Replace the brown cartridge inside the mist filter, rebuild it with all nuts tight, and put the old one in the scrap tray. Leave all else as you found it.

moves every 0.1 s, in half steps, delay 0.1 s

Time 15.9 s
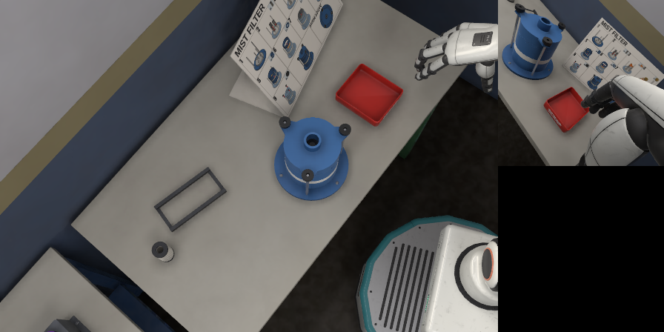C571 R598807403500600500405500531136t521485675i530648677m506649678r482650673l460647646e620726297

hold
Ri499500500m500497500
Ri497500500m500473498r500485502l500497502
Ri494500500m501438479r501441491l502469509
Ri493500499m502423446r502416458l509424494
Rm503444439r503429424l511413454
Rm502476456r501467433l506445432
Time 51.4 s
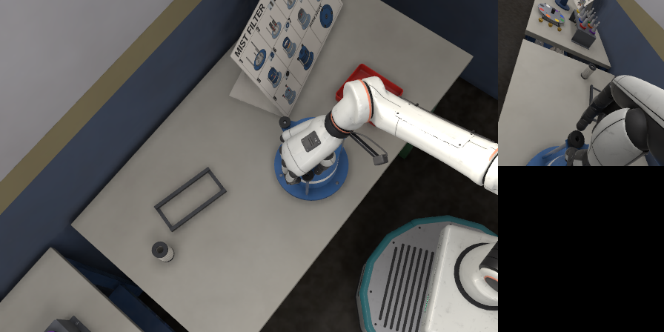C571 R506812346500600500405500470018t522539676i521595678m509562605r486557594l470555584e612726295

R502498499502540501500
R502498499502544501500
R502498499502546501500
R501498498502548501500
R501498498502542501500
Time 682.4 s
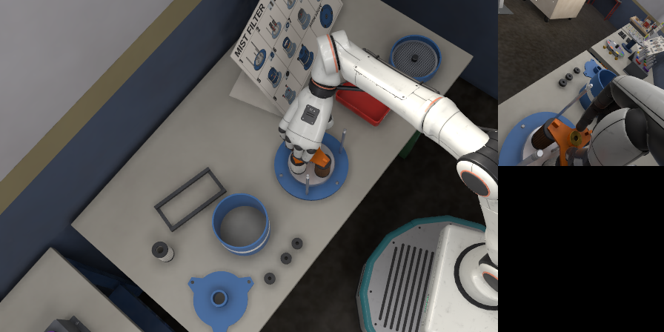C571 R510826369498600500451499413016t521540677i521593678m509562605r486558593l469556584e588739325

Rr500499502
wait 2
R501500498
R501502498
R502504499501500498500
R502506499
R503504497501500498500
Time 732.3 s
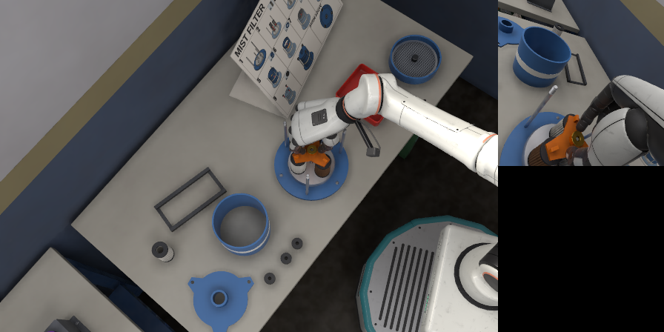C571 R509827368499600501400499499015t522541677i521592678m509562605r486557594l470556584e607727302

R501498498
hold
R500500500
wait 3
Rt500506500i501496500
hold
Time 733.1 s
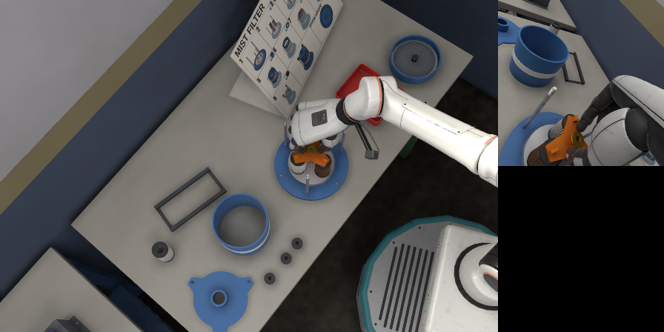C571 R509827368499600502400499499015t522541677i521592678m509562605r486557594l470556584e607727301

Rt500506500i500496500
Rt500500499i500496500
Ri500499500
Rt500507498i500497499m500499499r500500499
Rt500511498i500494498m500499496r500501496l500501497
Rt501514497i501491497m500499495r500500496l501500496
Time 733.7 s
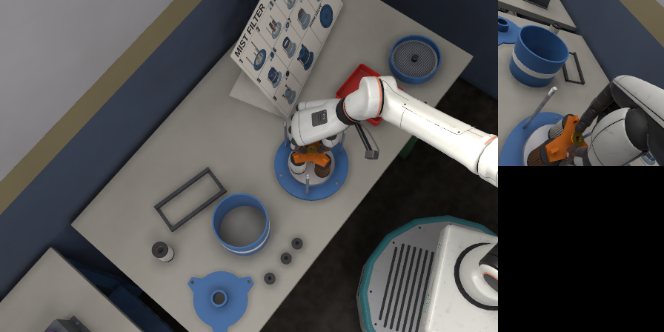C571 R509827368499600502400499499009t522544677i522587678m509562604r486557592l470556584e607727301

Rm500500495r500500496l501501496
Rm500500495r500500496l501501496
Rm500500496r500500496
Rm500500496r500501496l500500497
Rm500500496r500501496l500500497
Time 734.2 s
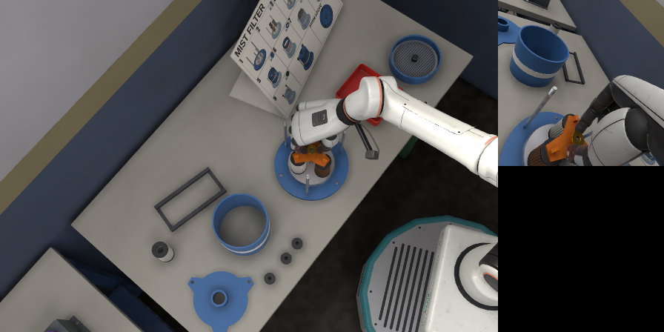C571 R509827368499600502400499499008t522545677i522587678m509562597r486557586l470557578e607727301

R502498499
Rm500500496r499501496l500501497
Rm500500496l500501497
R500498500
Rm500501497r500502498l500501498
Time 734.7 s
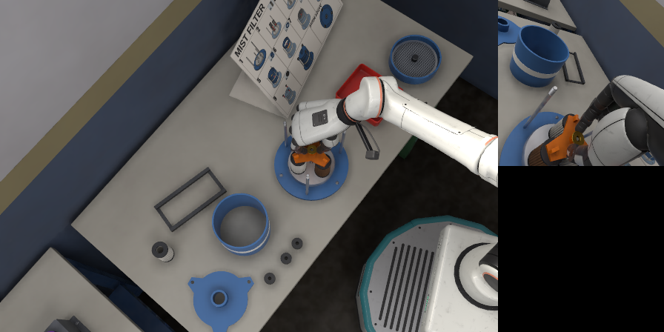C571 R509827368499600502400499499008t522545677i522587678m510562591r486559581l469558573e607727301

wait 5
R502498499
hold
hold
hold
R500498500500486500500
R500498500500470500500
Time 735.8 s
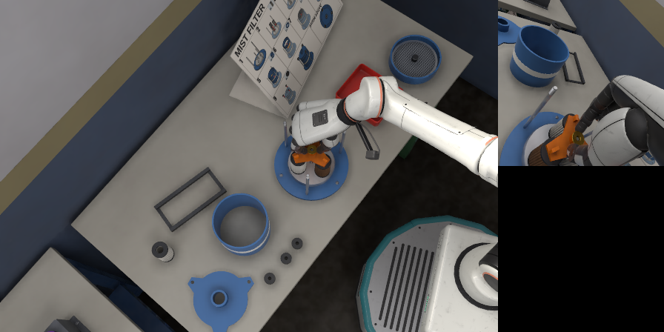C571 R509827368499600502400499497009t522545677i522588678m510563589r486560580l469559572e607727302

R500498500500464500500
R502498501500464500500
R502498501498464499500
R500498500498462499500
R500498500498462499500
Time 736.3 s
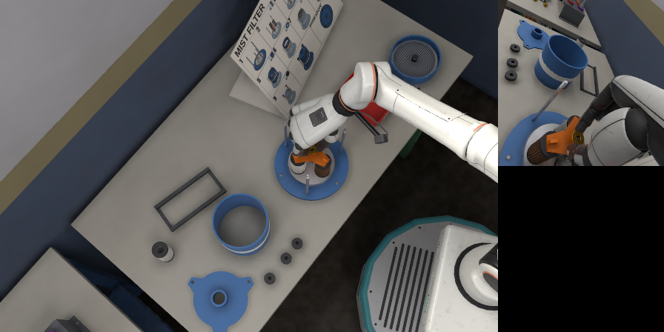C571 R510827368498600502407499464008t523546677i522587678m510563589r486560580l469559572e601730310

R502500501498462499500
R502500501498464499500
R500498500498464499500
R500498500500462500500t498511497m500501500r499501499
R500500500500462500500
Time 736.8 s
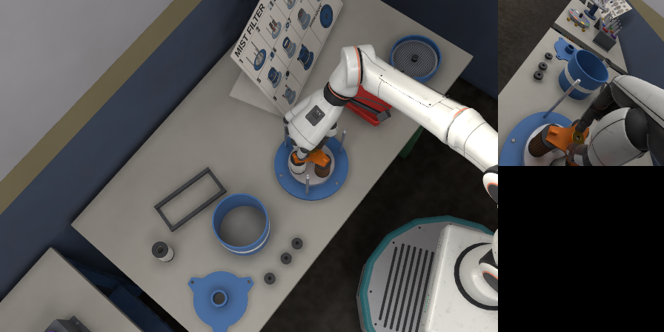C571 R510827368497600501425499434008t523546677i522587678m510563589r486560580l469559572e594734318

R501500498499462498500
R500500500499462498500
R500500500499468498500
R500498500499482498500
hold
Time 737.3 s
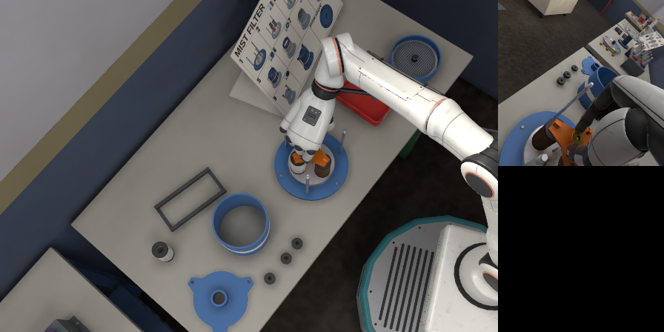C571 R510827369498600500450499413009t522546677i522588678m510564589r485561579l469559572e588739324

R501500498500500500500
hold
hold
R501498498
hold
hold
R501496498
hold
R501496498
R501498498
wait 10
R502498499
hold
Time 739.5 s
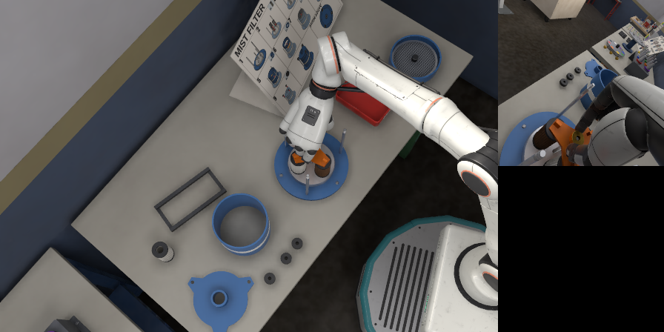C571 R510827369498600500451499413009t522546677i522587678m510564589r485561579l469559572e588739324

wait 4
Rt500506499i501495499
Rt500501500i500499500
Rt500499500i500501500
Rt500499500i500501500
Rt500498500i500502500
Rt500498500i500502500
hold
Rt500498500m500500503r500499502l500499502
Rm499501506r501495505l501497507
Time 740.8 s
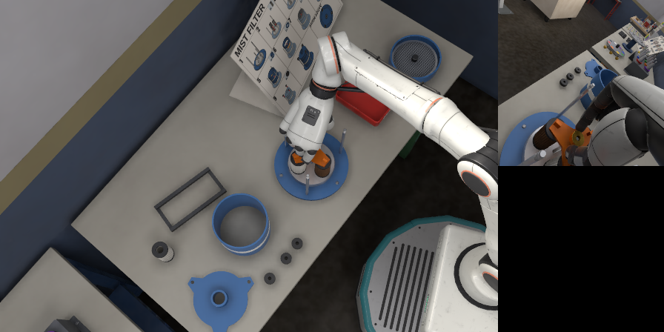C571 R510827368498600500451499413014t522542677i522591678m510564589r485561579l469559572e588739324

Rt499499500m499499506r500497509l501498505
Ri499500500m499498510r500499505l502497505
Rm500498508r500500504l501499506
Rm500501505r500500503
Rm500500503l500501504
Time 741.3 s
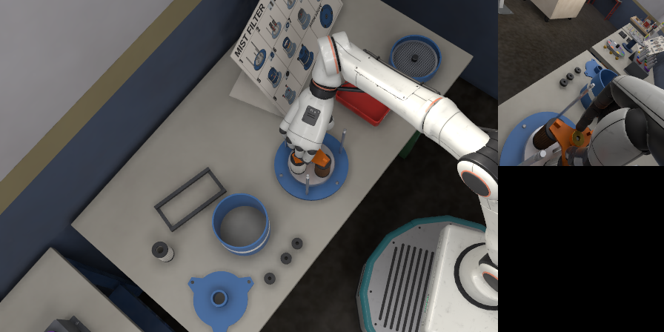C571 R510827369498600500451499413015t521541677i521592678m509562601r486557588l470555581e588739324

Rm500500503r500500503l500500502
Rm500500503r500500503l500500502
Rm500500503r500500503
hold
hold
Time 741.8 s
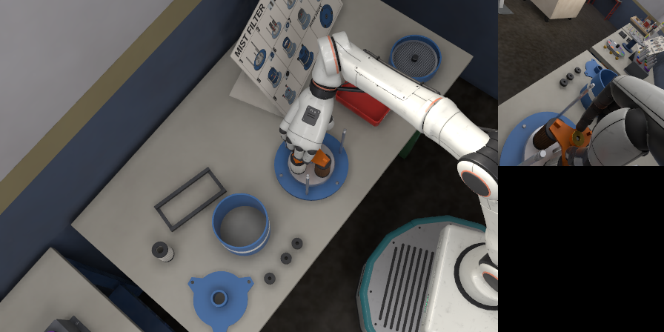C571 R510827369498600500451499413015t521541677i521592678m509562605r486557593l469555585e588739324

R502498499500508500500r500500501
R502498499500522500500
R502498499500534500500
R501498498499538502500
R501498498501538502500
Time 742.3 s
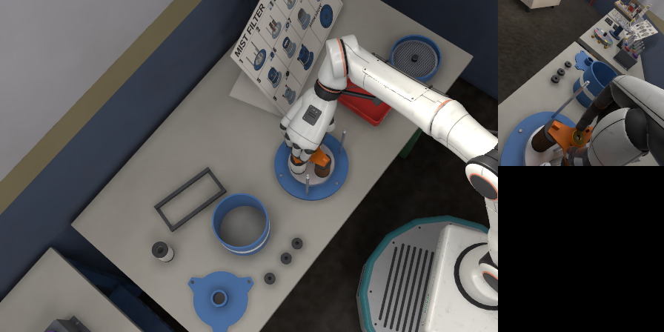C571 R510827368498600500433499426014t521541677i521592678m509562605r486557594l469555585e592736321

R503498497502538501500
R503496497501538502500
R501496498501536502500
R501498498502536501500
R501498498502536501500
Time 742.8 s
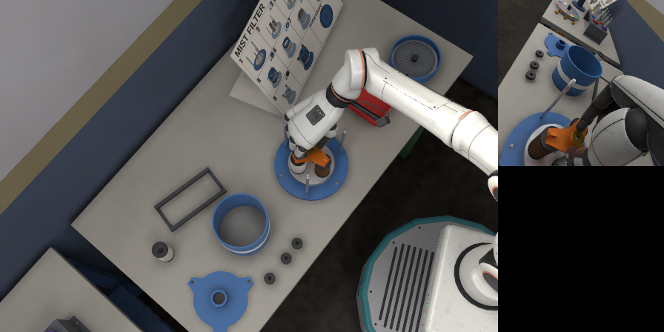C571 R510827368499600500411499455014t521541677i521592678m509562605r486557594l469555585e599731313

R503498497501536502500
R503498497501538502500
R501498498502538501500
R501498498502536501500
R501498498502534501500
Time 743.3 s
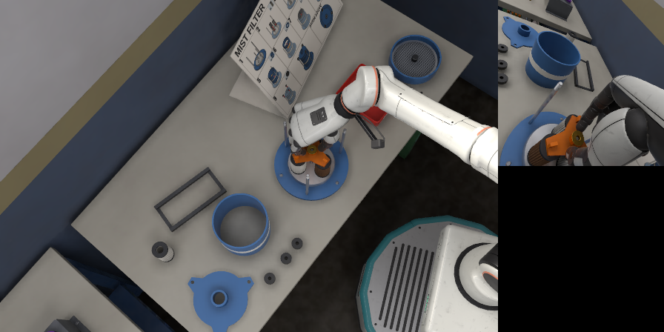C571 R509827368499600501401499489014t521541677i521592678m509562605r486557594l469555585e605728304

R502498499502524501500
R501498498
hold
hold
hold
R501498498
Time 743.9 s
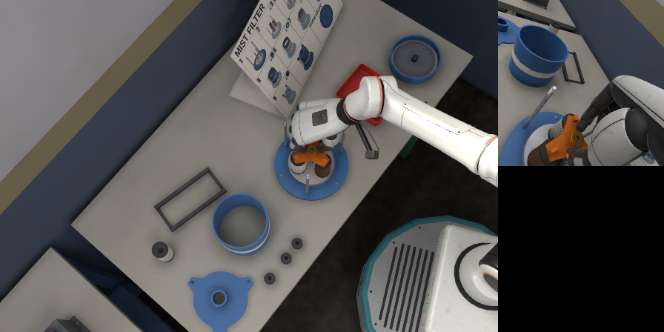C571 R509827368499600502400499499014t521541677i521592678m509562605r486557594l469555585e607727301

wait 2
Rt500503500i500498500
Rt500506500i500495500
Rt500506500i501495500
Rt500501500i501494500
Ri500497500
Rt500506499i500496499m500500499r500500499l501500499
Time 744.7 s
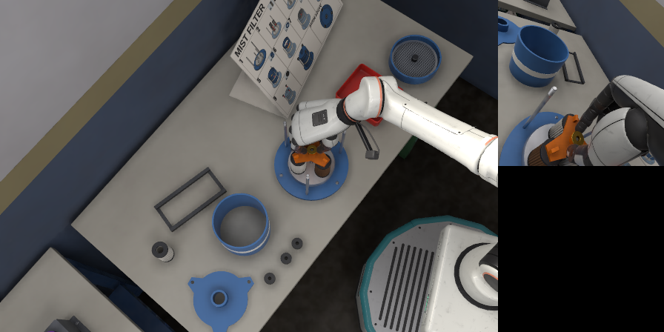C571 R509827368499600502400499499010t521544677i522587679m509562605r486557594l470555585e607727301

Rt501510497i501493497m500500496r500501496l501501497
Rt501513497i502490497m500499495r500500496l501501496
Rm500500495r500500496l501501496
Rm500500495r500500496l501501496
Rm500500495r500500496
Rm500500496r500501496l500500497
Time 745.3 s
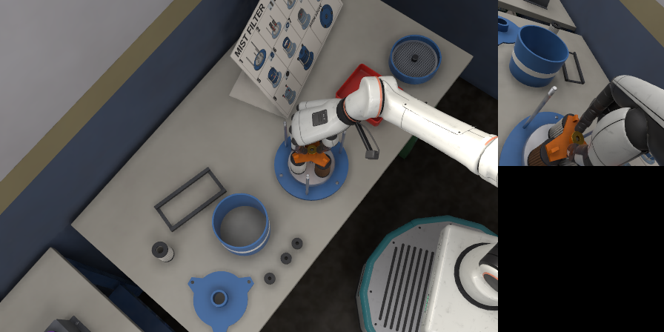C571 R509827368499600502400499499007t521546677i522587678m509562598r486557588l471557579e607727301

Rm500500496r500501496l500500497
Rm500500496r500501496l500501497
hold
Rm500501496r499501497l500501497
hold
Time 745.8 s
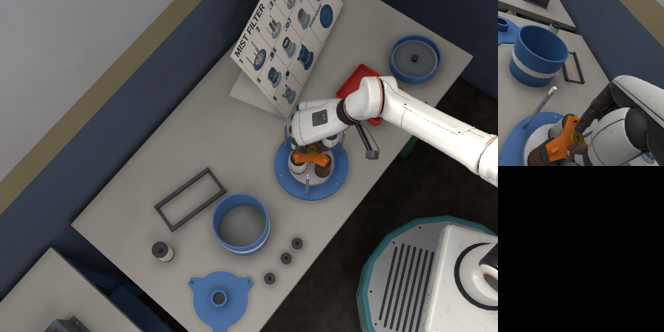C571 R509827368499600502400499499007t521546677i523587678m509562593r486558582l470558575e607727301

hold
Rm500501498r500502499l500501499
hold
hold
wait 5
R501498498499494502500
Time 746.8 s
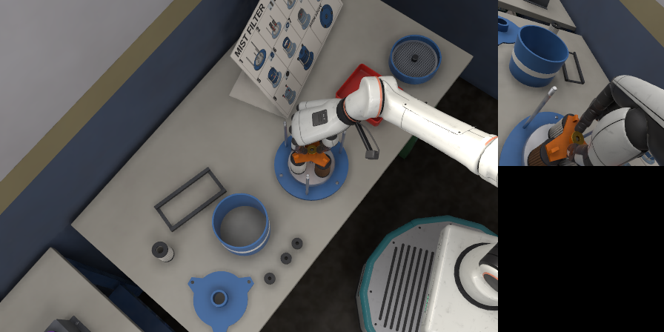C571 R509827368499600502400499499008t521546677i522587678m510564589r486560580l469559573e607727301

R501500498499480502500
R502500501500468500500
R502498501500464500500
R500498500498462499500
R500500500498462499500
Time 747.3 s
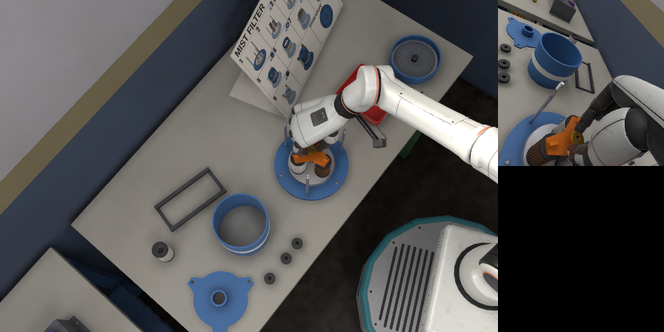C571 R510827368498600502404498471008t521546677i522587678m510564589r486560580l469559573e603729308

R502500501500464500500
R502498501500464500500
R502500501499462498500
R500500500499462498500
R500500500498462499500
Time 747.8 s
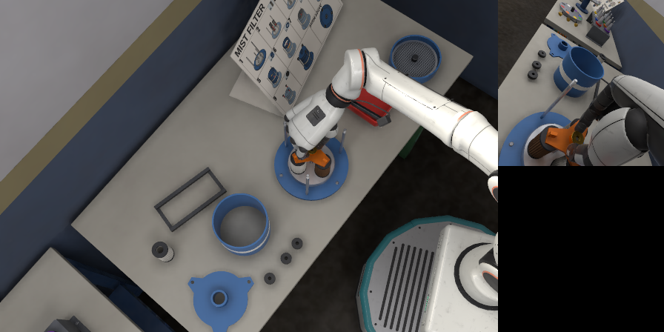C571 R510827368498600501420499440008t522546677i523587678m510564589r486560580l469559573e596733316

R502498501498462499500
R502498501499462498500
R500500500501464498500
R500500500501464498500
R502500499499474498500
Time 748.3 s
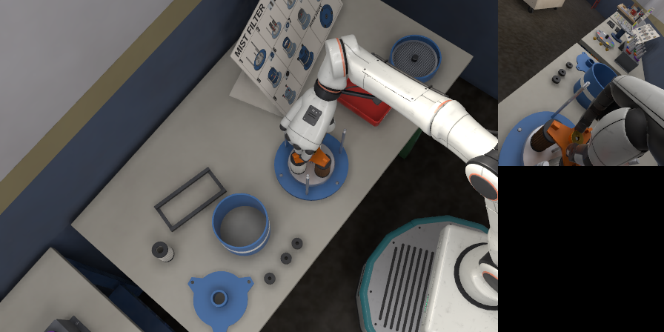C571 R510827368497600501446499416008t522546677i522587678m510564589r486560580l469559573e589738323

R502500501498488499500
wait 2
R502498499500500500500
hold
R501496498
hold
R502496499
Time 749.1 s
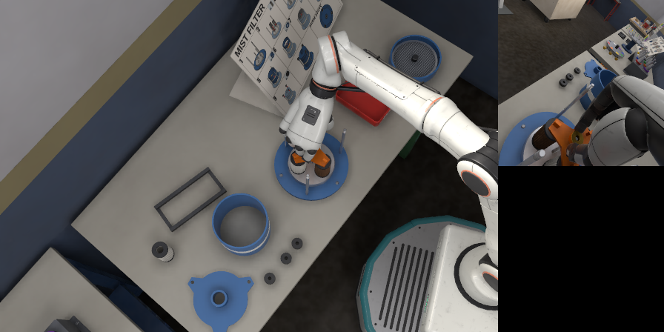C571 R510827368497600500451498413008t522546677i522587678m510564589r486560580l469559573e588739325

R503494497
hold
R502498499
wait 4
Rt499511497i501490497r499501499
hold
hold
hold
R501498498t501511497
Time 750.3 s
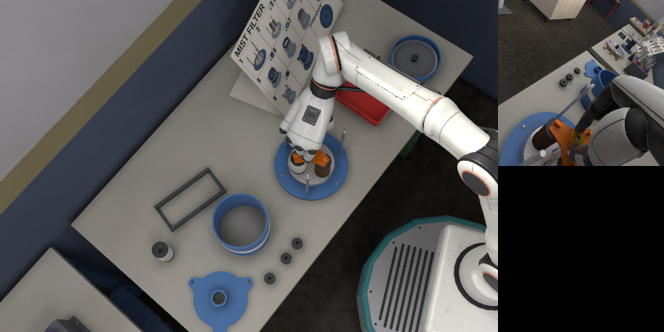C571 R510827368497600500451498413009t522545677i522587678m510564589r485561579l469560572e588739324

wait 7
Rt501507498i501494498
Rt500501500i500499500
Rt500499500i500501500
Rt500499500i500502500
Rt500498500i500502500
Rt500498500i500503500
Rt500495500i499503500m500498504r500498503l501498503
Rt500497500m500499506r500499505l501497504
Rm499499511r501496507l501497508
Rt500501499m499499509r500498508l500499505
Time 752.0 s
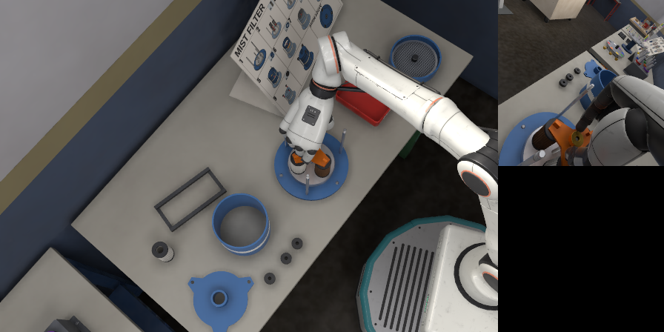C571 R510827368497600500451498413016t521540677i521592678m510562593r486559583l469557576e588739325

Rm500500505r500499506l500499504
Rm500500503r500500506l501500502
Rm500500503r500500503l501500502
Rr500500503l501500502
Rm500500503l500500503
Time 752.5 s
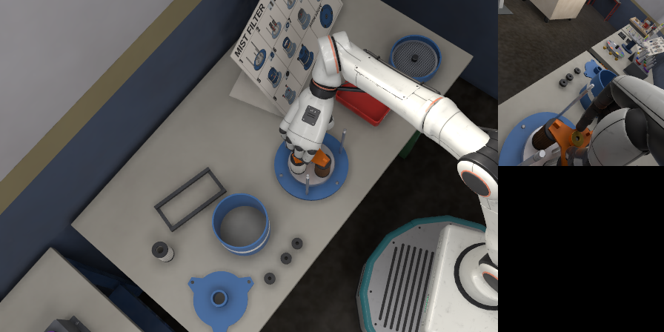C571 R510827368497600500451498413015t521541676i521593678m509561602r486557592l470556582e588739325

Rm500501503
hold
hold
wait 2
Rt500504500i501494500
hold
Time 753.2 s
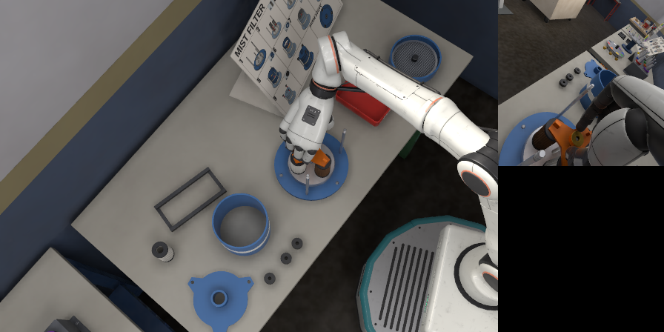C571 R510827368497600500451498413014t521541676i522591678m509562605r486557594l469556584e588739325

Rt500504500i501493499
Rt500504500
Rt500502500i500495499
Rt500506498i500492498m500500497r500500497l501500497
Rt500509497i501489497m500499495r500500496l501501496
Rr500500496
Rt501510498i502489497m500500495r500500496l501501496
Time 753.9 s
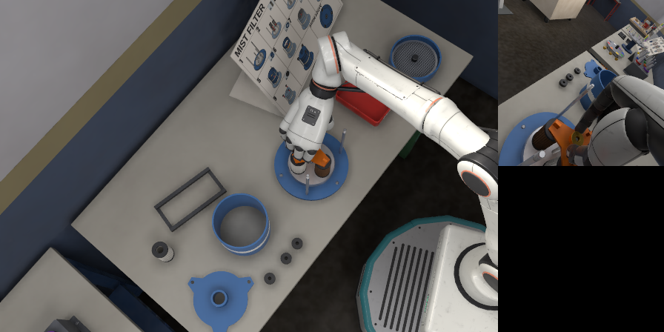C571 R510827368497600500451498413008t521545676i522586678m509562602r486557591l470557581e588739324

Rm500500495r500500496
Rt501509498r500501496l501501497
Rm500500496r500501496l500501497
Rm500500496r500501496l500501497
hold
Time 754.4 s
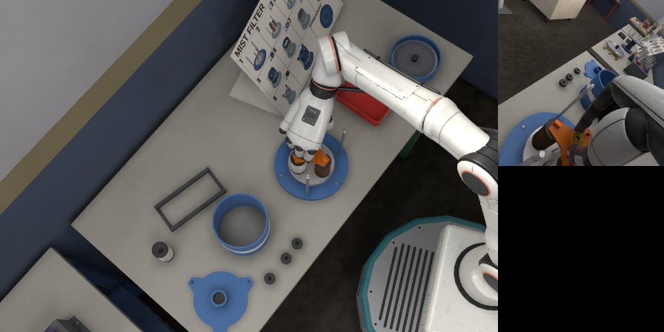C571 R510827368497600500451498413008t522545677i522586678m510562595r486558585l470558576e588739324

Rm500500496r499501496l500501497
hold
Rm500501497r499502498l500501498
hold
Rm499502498r500502499
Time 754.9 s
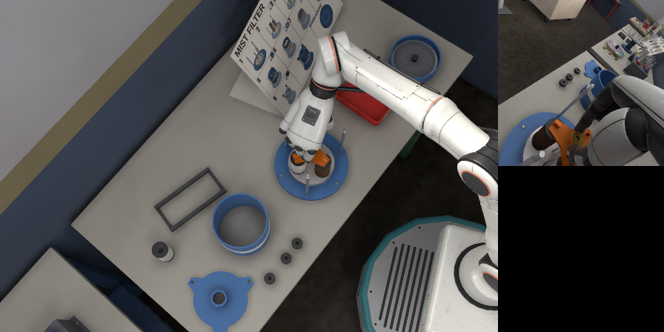C571 R510827368497600500451498413009t522545677i522586678m509564589r486560580l469560573e588739324

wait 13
Rt501506498i501493498
Rt500501500i500499500
Rt500499500i500501500
Rt500498500i500502500
Rt500498500i500502500
Rt500497500i499502500
Rt500498500
Rt500499500i499502500m500500503r500499502l500499502
Rm500495506r500498506l501497507
Rm500499508r500498505l500498505
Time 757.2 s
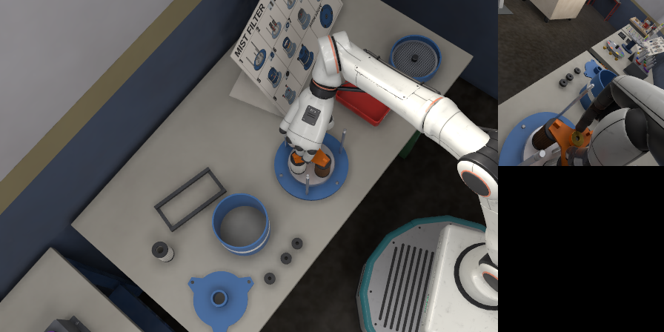C571 R510827368497600500451498413015t521541677i522591679m509563591r486559582l469558575e588739325

Ri500500499m500497507r500498509l501498507
Rm500501509l501499506
Rr500499506
Rm500502505r500500503
Rm500500503r500500502l500499501
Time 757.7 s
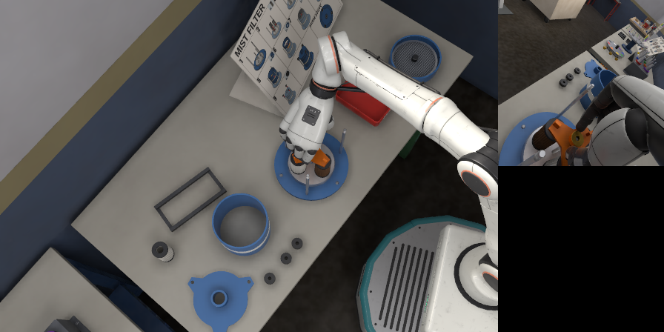C571 R510827368497600500451498413014t521541677i522592678m509561602r486557592l470556584e588739325

Rm500500503
Rr500500501l500500501
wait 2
R501498498500506500500
R501498498500522500500
R502498499500534500500
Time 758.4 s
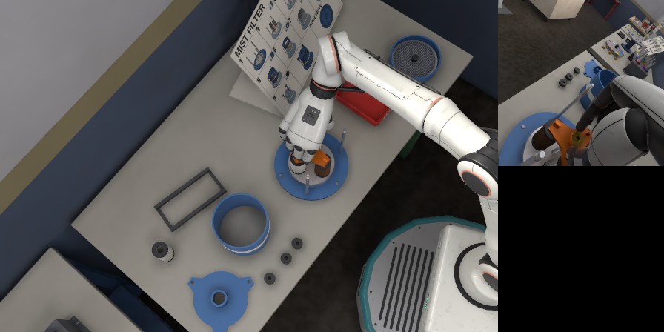C571 R510827368497600499447498415014t521541677i522592678m509561605r486557594l470556585e589738323

R504498499499538502500
R502498499499538502500
R503496497499538502500
R503496497500540500500
R502498499500538500500
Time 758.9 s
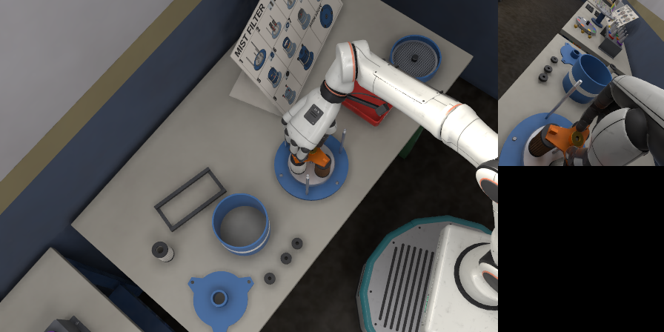C571 R510827368498600499421498439014t521541677i522592678m509561605r486557594l470556585e596733316

R502498499501538502500
R502498499501538502500
R503498497500538500500
R501498498500538500500
R501498498501538502500
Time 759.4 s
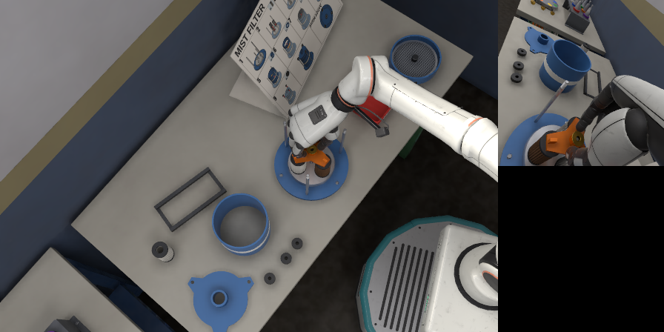C571 R510827368498600499404498472014t521541677i522592678m509561605r486557594l470556585e603729308

R502498499501538502500
R502498499502534501500
R501498498502520501500
hold
hold
